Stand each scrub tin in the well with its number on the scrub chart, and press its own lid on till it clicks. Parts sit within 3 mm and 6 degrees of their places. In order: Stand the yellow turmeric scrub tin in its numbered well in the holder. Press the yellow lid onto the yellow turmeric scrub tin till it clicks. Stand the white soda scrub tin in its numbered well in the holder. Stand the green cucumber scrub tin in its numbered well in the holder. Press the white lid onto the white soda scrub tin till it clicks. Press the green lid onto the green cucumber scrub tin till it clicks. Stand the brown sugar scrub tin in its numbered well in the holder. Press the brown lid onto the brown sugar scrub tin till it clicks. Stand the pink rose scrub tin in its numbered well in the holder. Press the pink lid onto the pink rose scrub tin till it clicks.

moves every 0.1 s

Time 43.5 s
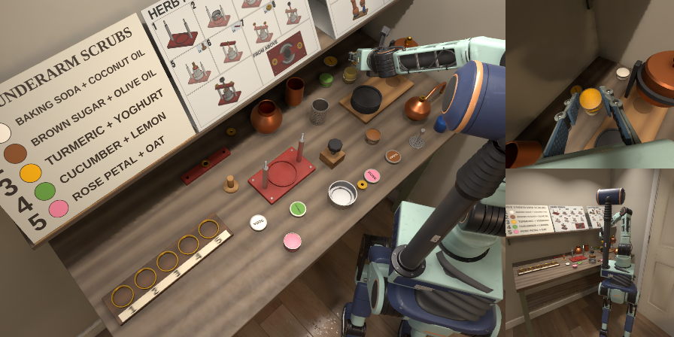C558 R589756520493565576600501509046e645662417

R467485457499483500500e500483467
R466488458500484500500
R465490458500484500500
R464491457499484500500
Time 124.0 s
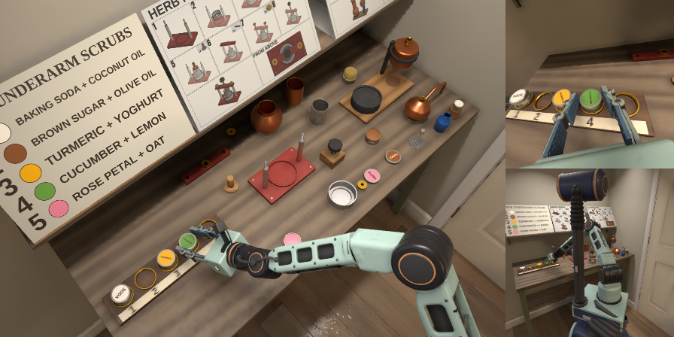C558 R460777368429557541551500586051e577686323

hold
R500500501
R500495500
R500494500
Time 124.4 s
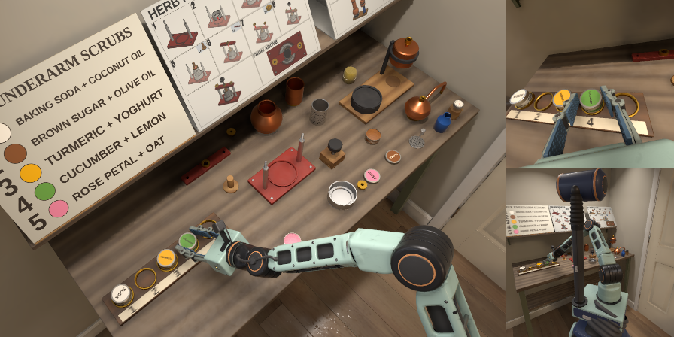C558 R460776368429557541551500586051e577685322

hold
hold
hold
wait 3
R500503500
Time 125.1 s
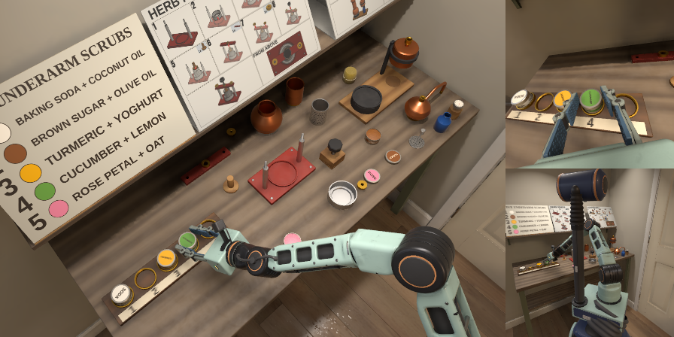C558 R460776368429557541551500586051e577684321

R500506500500500500515
R501506501500500500508
hold
hold
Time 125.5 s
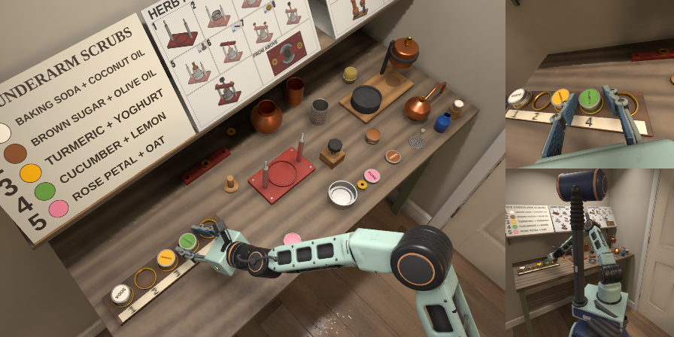C558 R460778369429557541551500586059e577685322

hold
hold
R499490499
R501479500
R509467505500502500500
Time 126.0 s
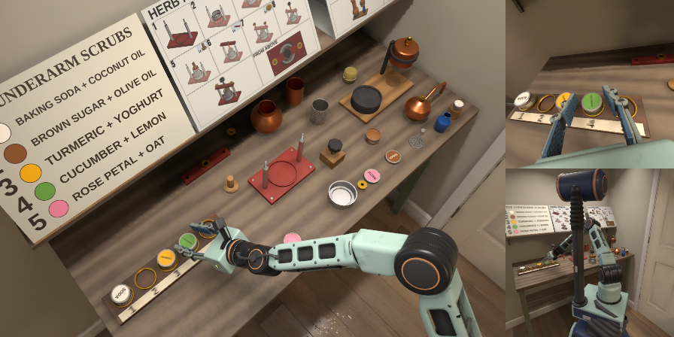C558 R461772369429557542551500586059e577682320

R520463511500504500518
R531467516500506501500
R540478522500508501500
R544486525501509500500
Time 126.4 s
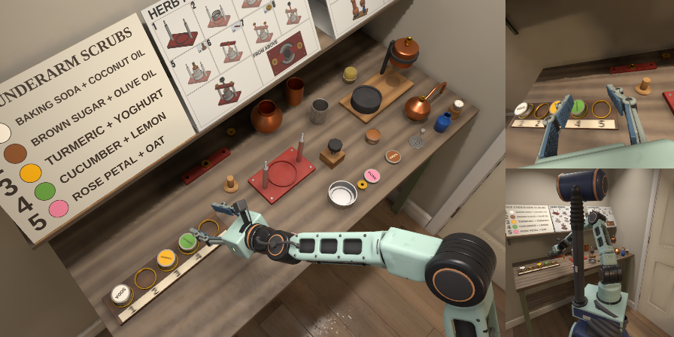C558 R476759377433556549559500580077e586671312

R545490525501510500500
R546493526500510500500
R546495526500510500500
R548496526501510500500
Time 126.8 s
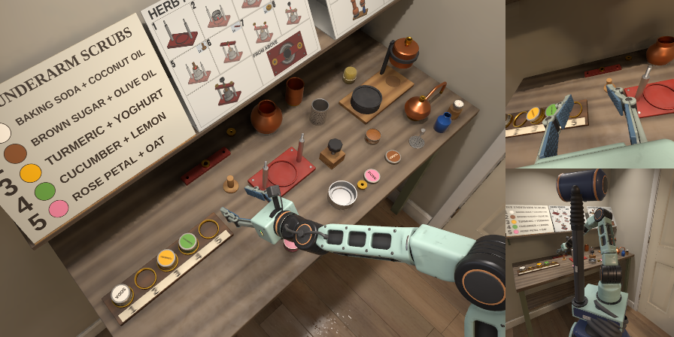C558 R496756388441556559571500571077e596666309

R547497525501510500500
R547498525500509501500
R547499526500509501500
R548500527501510500500
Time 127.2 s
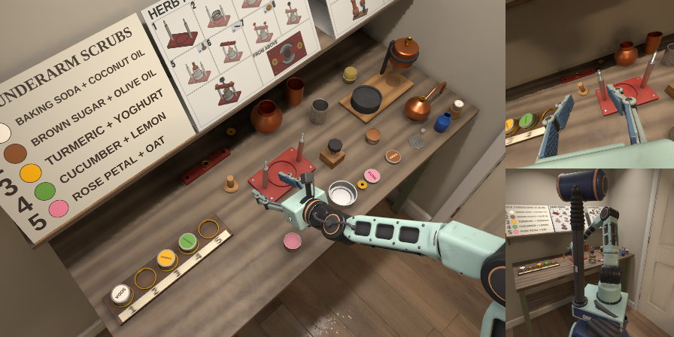C558 R517755399450555567580501560077e606665308

R547499526501510500500
R547498526500510500500
R547499527500510500500
R547499527501510500500
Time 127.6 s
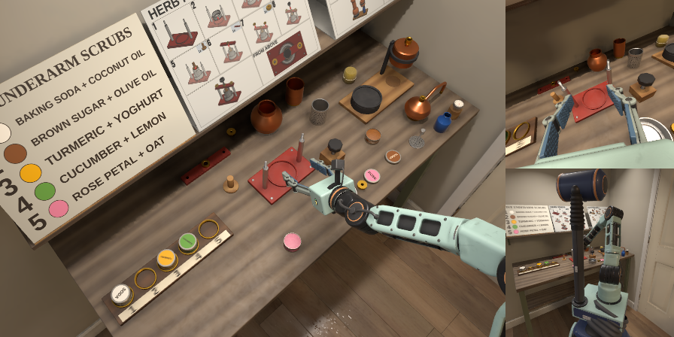C558 R538754411460554574588501547077e612664308

R547500527501510500500
R547500528501510500500
R546501529501510500500
R545501528500510500500
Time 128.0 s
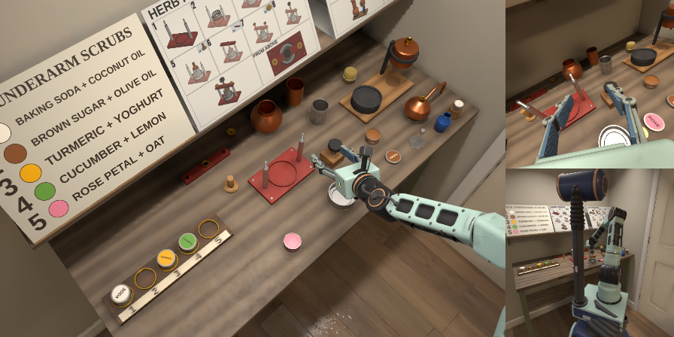C558 R559755423472553580594500533077e617665309

R544502528500510500500
R543503530501510500500
R544504532501510500500
R542508533501510500500
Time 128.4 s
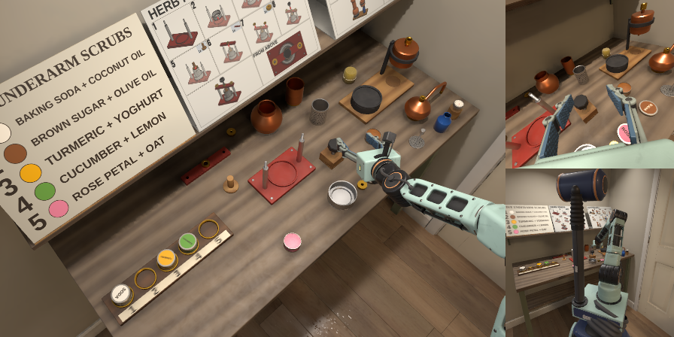C558 R578756437483553583598501519077e620668313

R540512534501510500500
R538518534501510500500
R535522532501510499500
R527523527501509499500
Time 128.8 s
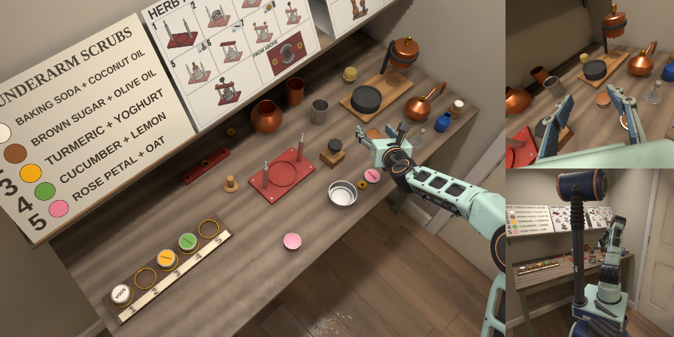C558 R594764451496552585600500505077e620677323

R519520521501507500500
R513515513501505500500
R507509507501503500500
R502504503
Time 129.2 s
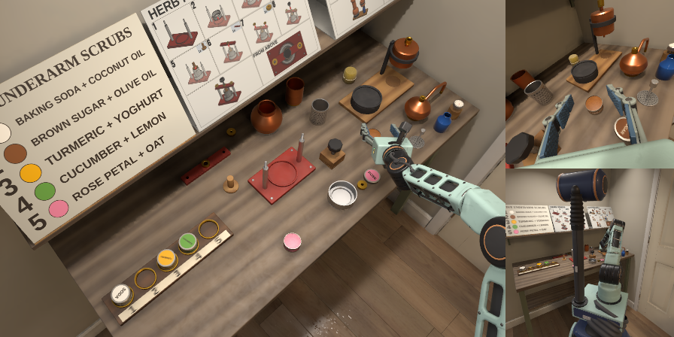C558 R599770456502551586600500498077e620684329

hold
hold
hold
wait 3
R500508504
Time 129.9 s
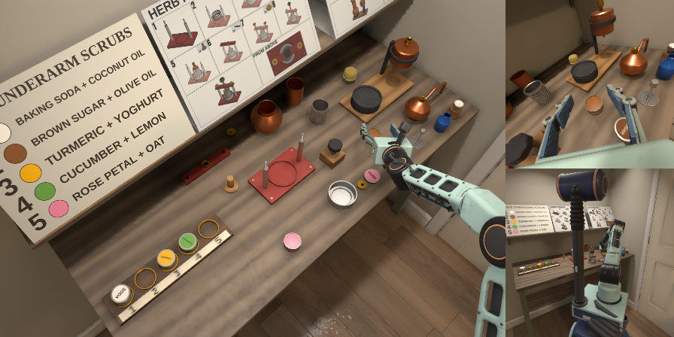C558 R599770457502551586600500498077e620684329

R500516508
R499525509
R499526508500500500500
R500522504
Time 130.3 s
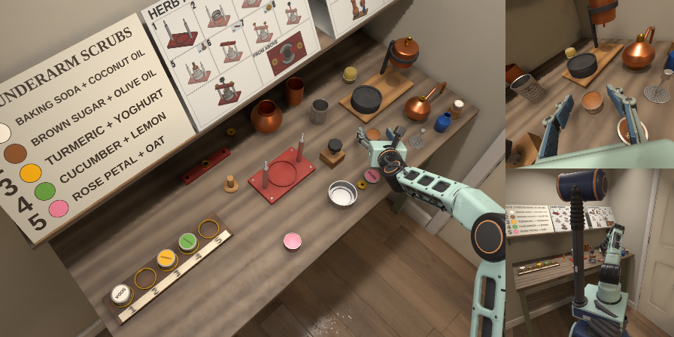C558 R599781460502551586600500498077e621692334

R501514501500500500463
R501507500
R500503500
hold
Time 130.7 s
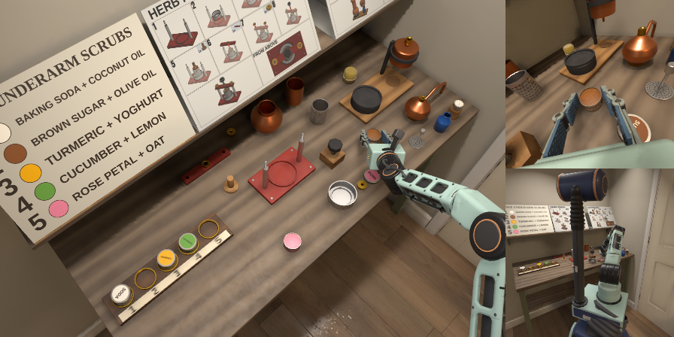C558 R599784460502551586600500498047e622694336

hold
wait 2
R500500500500500500494
hold
R500494500
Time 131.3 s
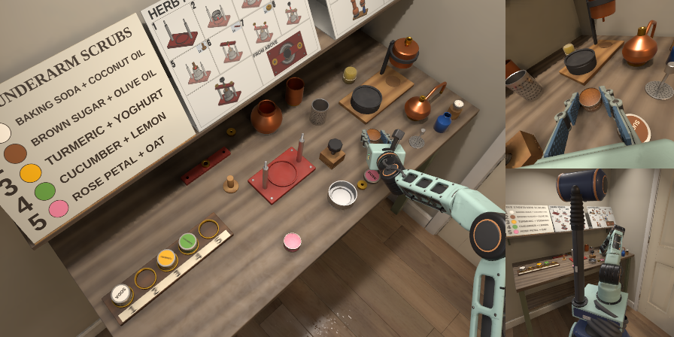C558 R599784460502551586600500498046e622694336

R500486500
R499477497
R499472494
R498476492
